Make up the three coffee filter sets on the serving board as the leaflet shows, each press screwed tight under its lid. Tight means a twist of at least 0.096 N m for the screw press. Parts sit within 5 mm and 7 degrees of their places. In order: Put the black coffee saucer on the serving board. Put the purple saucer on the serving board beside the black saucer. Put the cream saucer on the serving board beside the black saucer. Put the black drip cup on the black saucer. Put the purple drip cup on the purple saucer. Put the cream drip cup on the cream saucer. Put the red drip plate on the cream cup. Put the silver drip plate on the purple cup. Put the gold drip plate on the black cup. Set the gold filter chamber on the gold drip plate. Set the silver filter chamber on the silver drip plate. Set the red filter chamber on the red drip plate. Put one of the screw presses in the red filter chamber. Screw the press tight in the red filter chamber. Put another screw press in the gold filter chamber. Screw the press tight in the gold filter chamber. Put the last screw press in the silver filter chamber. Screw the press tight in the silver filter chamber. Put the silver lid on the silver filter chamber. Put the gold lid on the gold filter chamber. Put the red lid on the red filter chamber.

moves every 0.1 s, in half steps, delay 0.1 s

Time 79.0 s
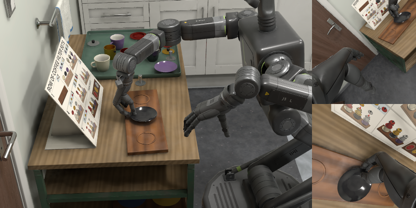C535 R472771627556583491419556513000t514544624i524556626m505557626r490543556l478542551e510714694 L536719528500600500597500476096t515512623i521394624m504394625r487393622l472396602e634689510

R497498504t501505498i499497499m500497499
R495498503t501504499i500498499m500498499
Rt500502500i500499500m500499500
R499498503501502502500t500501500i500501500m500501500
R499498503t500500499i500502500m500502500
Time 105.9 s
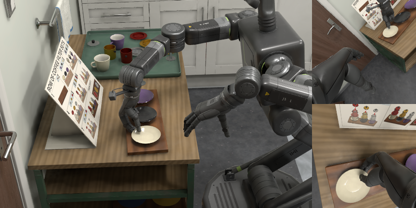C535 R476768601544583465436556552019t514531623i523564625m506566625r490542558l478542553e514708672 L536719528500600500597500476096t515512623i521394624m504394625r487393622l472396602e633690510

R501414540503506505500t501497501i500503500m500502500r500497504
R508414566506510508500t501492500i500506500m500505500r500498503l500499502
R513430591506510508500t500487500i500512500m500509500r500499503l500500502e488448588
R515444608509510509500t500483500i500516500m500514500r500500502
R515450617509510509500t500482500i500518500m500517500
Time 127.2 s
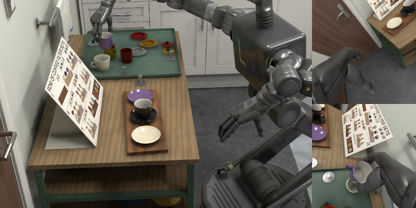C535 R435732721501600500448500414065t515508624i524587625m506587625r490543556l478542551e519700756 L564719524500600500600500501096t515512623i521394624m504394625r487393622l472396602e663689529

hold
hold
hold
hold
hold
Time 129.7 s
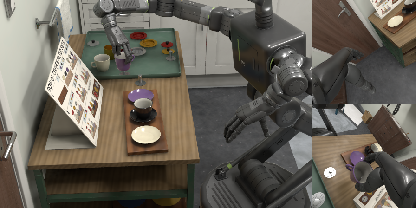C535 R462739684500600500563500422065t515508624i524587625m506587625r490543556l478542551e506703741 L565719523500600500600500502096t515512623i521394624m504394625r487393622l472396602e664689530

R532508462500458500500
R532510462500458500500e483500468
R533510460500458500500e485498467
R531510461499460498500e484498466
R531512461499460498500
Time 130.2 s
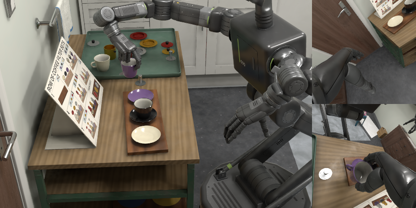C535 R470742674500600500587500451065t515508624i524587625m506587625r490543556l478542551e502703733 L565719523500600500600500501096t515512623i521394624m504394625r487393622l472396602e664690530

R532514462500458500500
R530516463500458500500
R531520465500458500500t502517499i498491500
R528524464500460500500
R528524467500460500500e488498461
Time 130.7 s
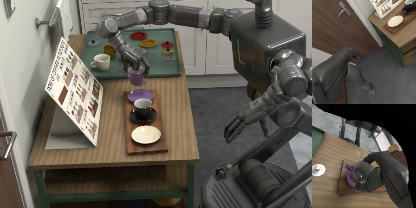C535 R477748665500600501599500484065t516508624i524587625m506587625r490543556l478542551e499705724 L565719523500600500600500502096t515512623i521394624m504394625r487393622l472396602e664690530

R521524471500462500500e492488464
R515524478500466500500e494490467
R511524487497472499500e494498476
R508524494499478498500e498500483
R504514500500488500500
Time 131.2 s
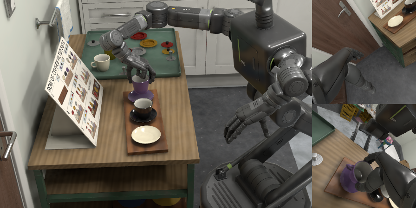C535 R480754660501600500600499509065t516508624i523587625m506587625r490543556l478542551e497704717 L565719523500600500600500501096t515512623i521394624m504394625r487393622l472396602e664690530

Rt500517499
hold
hold
R501498502
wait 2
R502498504
R500498504
hold
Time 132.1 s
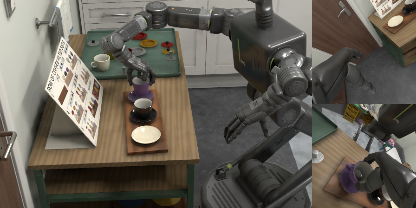C535 R480754660500600501600500509065t516508624i523587625m506587625r490543556l478542551e497704716 L565719523500600500600500501096t515512623i521394624m504394625r487393622l472396602e664689530

Rt499517499
hold
hold
R499512498500496500500
R495524496502494499500e495502482
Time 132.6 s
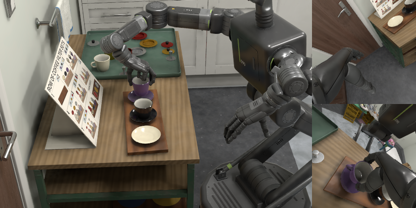C535 R479754660500600501600500509065t514508624i523587625m506587625r490543556l478542551e497704716 L565719523500600500600500501096t515512623i521394624m504394625r487393622l472396602e664689530

R495528496e495500482
R497518499e497494490
R501510502e501496497
R501506502e501498497
R501504502e499500498
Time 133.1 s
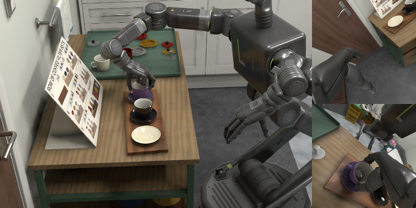C535 R479760659501600501599499512065t514508624i523587625m506587625r490543556l478542551e497704714 L565719523500600500600500502096t515512623i521394624m504394625r487393622l472396602e664689530

hold
R501500502
hold
hold
R501498502t502517499i499492500
hold
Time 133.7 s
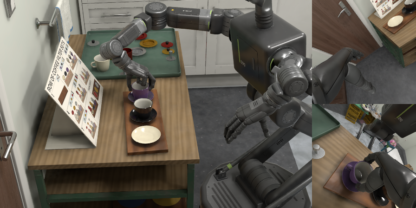C535 R479760659501600501599499512064t514508624i523587625m506587625r490543556l478542551e496704714 L565719523500600500600500501096t515512623i521394624m504394625r487393622l472396602e664690530

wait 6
R501500502t501512500i500494500m500494500
R500502500t500504500i500498500m500498500
Rt500499500i500501500m500501500
Rt500499500i500501500m500501500
Rt500498500i500502500m500502500
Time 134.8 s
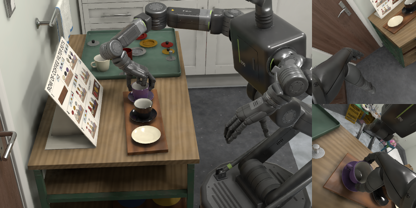C535 R479760659501600501599499512067t515506624i524588625m506588625r490543556l478542551e496704713 L565719523500600500600500501096t515512623i521394624m504394625r487393622l472396602e664690530

R499496503t500497500i500502500m500502500
R499472503t500493500i500506500m500506500r500499502l500499501
R501446506500502500500t500491500i500508500m500508500r500498504l500498503
R502432517500512500500i500506500r500499503l501498506
R503434528500524500500t500498500i500501500m500501500r500499506l501499503
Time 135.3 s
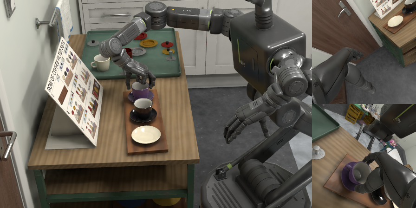C535 R478754659501600502599499511083t515498624i524596625m506595625r490541559l478541553e497701715 L565719523500600500600500501096t515512623i521394624m504394625r487393622l472396602e664690530

R502448542500536500500t500496500i500504500m500504500l501498503e517474557
R499462553500540500500r500500504l501499503
R496474561500542500500r500500502
R492480566498542501500r500500502
R489484567498542501500l500500501
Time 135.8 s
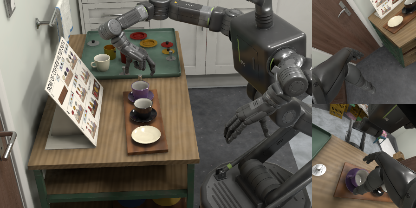C535 R478744670501600501598499481092t515493624i524601625m506600625r490541564l479539558e502698730 L565719523500600500600500501096t515512623i521394624m504394625r487393622l472396602e664690530

R482488569500542500500l500500501
R479490566499542498500r500499501
R477494562500542500500e530500552
R477496562500544500500e532500551
R477498562500542500500e528500544
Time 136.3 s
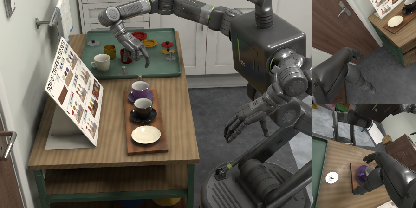C535 R473742687501600501584499445093t515493624i524601625m506600625r490540566l479539559e509698744 L565719523500600500600500501096t515512623i521394624m504394625r487393622l472396602e664690530

R472498563500542500500
R468502563500542500500
R464502560501542502500
R463500558501542502500
R461500555501542502500
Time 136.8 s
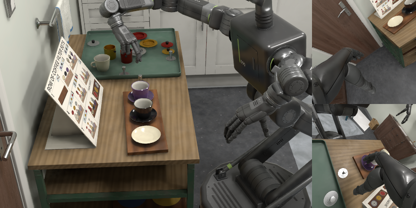C535 R465742702501600500559500420093t515493624i524601625m506600625r490540566l479539559e515700752 L565719524500600500600500501096t515512623i521394624m504394625r487393622l472396602e664690530

R460502553500542500500
R459504551500542500500
R458502548501542502500
R457504546501540502500e506494506
R454504545501542502500
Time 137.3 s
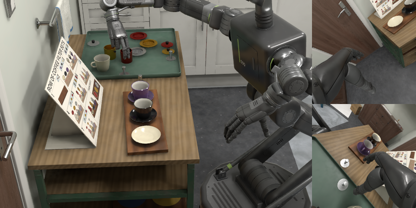C535 R455744714501600500528500404093t515493624i524601625m506600625r490540566l479539559e517701755 L565719524500600500600500501096t515512623i521394624m504394625r487393622l472396602e664690530

R452506546501542502500
R451508544501542502500
R450512543501542502500
R448514539501542502500
R449516536501542502500
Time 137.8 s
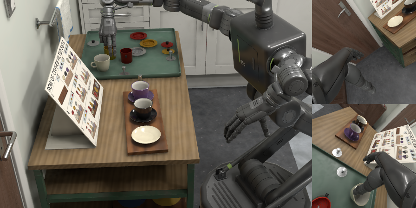C535 R444746723501600500497500400093t515493624i524601625m506600625r490540566l479539559e516701754 L565719524500600500600500501096t515512623i521394624m504394625r487393622l472396602e664690530

R450518534501542502500
R453524527501538502500
R458526523501534502500
R469528514500528500500
R482524509500522500500
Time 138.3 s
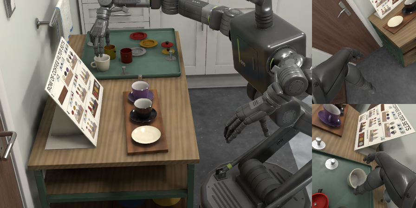C535 R433752730500600500466500406093t515493624i524601625m506600625r490540566l479539559e513704751 L565719524500600500600500501096t515512623i521394624m504394625r487393622l472396602e664690530

R493516504
R499504503501504502500
hold
hold
hold
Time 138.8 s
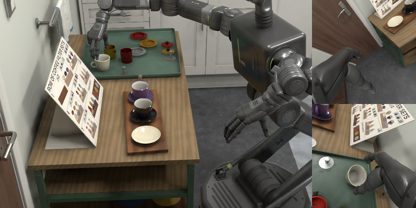C535 R431754731500600500459500409093t515493624i524601625m506600625r490540566l479539559e514704752 L565719524500600500600500501096t515512623i521394624m504394625r487393622l472396602e664690530

hold
R502498499
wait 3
R502518499
R502538499
R502544499e500512500
R502532499t500503500i500497500m500498500e503504501
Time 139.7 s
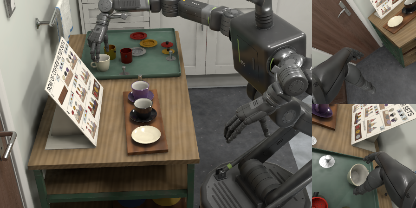C535 R431761731500600500459500409092t515493624i524601625m506600625r490540566l479539559e514706752 L565719524500600500600500501096t515512623i521394624m504394625r487393622l472396602e664690530

R502522499t500505500i500495500m500495500
R503516501t500505500
R501510502t500505500i500496500m500495500
R501504502t500505500i500496500m500495500
R500500500t500505500i500495500m500495500
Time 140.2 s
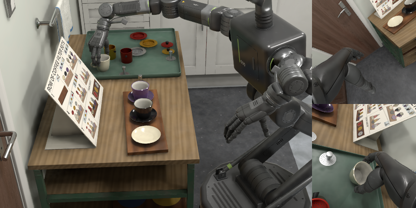C535 R431764731500600500459500409079t515500624i524594626m506594625r490540566l479539559e514707751 L565719524500600500600500502096t515512623i521394624m504394625r487393622l472396602e664690530

Rt500505500i500496500m500495500
Rt500505500i500496500m500495500
Rt500505500i500495500m500495500
Rt500499500m500495500
Rt500499500i500495500m500500499
Rt500504500i500499500m500499500
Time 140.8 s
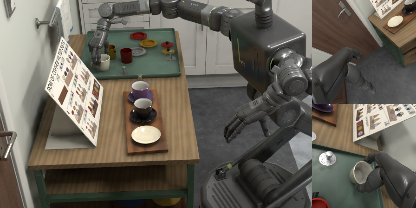C535 R431764731500600500459500409068t515504624i524587625m506587625r490540566l479539559e514707751 L565719524500600500600500501096t515512623i521394624m504394625r487393622l472396602e664690530

Rt500513500i499498500m500497500r500501498l500500499
Rt501519499i499495500m500493499r500500497l501500497
Ri499493500m500492499
Rt501517499i500491500m500490499r500500497
R502486499500502500500r500500497l501500497
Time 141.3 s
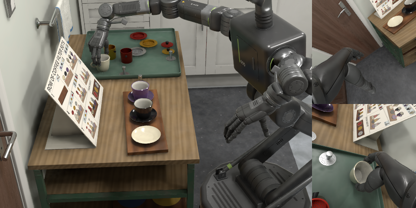C535 R431764731500600500459500409065t515508624i524587625m506588625r490540563l479539557e514707751 L565719524500600500600500501096t515512623i521394624m504394625r487393622l472396602e664690530

R505466497500504500500
R509442484500512500500i499491500r500500497
R517428464500522500500r500501497l500500498
R526426438500532500500
R536432415500538500500
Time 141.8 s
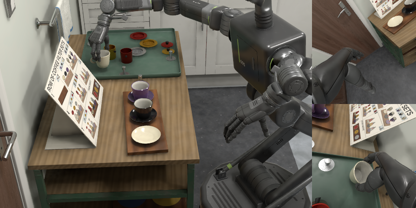C535 R433754727501600501450501413064t515508624i524587626m506587625r490540559l479539553e520703758 L565719524500600500600500501096t515512623i521394624m504394625r487393622l472396602e664690530

R541442399500538500500r500501498l500501499
R542452389500538500500e517478516
R540460385498538501500e506476503
R542468384497540499500r499501499l500501499e494476492
R542470389497540499500e485476481
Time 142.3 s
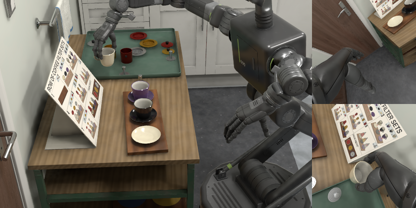C535 R443742700500600501424501436064t515508624i524587626m506587625r490541557l479540552e524698761 L565719524500600500600500502096t515512623i521394624m504394625r487393622l472396602e664690530

R542470391499540498500e475468470
R541470394500540500500e468464461
R539474391500540500500e460456447
R541478387500540500500
R545480385499538498500
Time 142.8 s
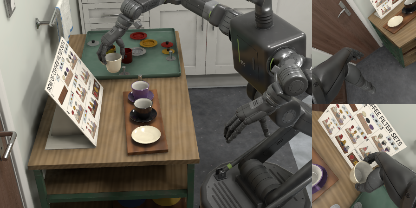C535 R452736676500600501408501461064t515508624i524587626m506587625r490542557l478541551e516689751 L565719524500600500600500501096t515512623i521394624m504394625r487393622l472396602e664690530

R548482386499538498500
R545486390500540500500e454452398
R544490392500540500500e460450388
R548490390500540500500e465454376
R548494390500540500500e472462368
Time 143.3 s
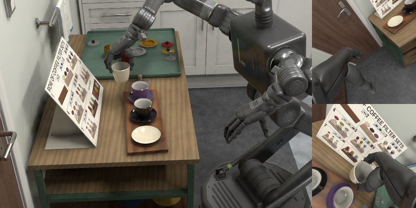C535 R463733649501600500400501492064t515508624i524587626m506587625r490542557l478541551e505678726 L565719523500600500600500501096t515512623i521394624m504394625r487393622l472396602e664690530

R547500389500540500500e479472359
R546506391498538501500e489480356
R548508390498538501500e498490356
R547508393498538501500e506500351
R544514392500540500500e517508350
